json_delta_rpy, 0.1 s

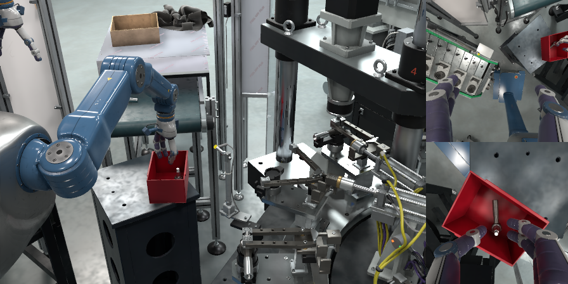R 656 -190 107, -7 4 -100, 62 79 -1, 34, tips 0 -26 146, 12 25 146, -12 25 146. L 547 225 487, 0 0 -100, 0 -100 0, 126, tips 0 75 145, 12 -74 147, -12 -74 147. Camera -598 -768 999, 81 26 -52, 29 -96 -4

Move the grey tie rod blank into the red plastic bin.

{"right": {"position": {"x": 0.4, "y": 0.1, "z": 2.7}}}
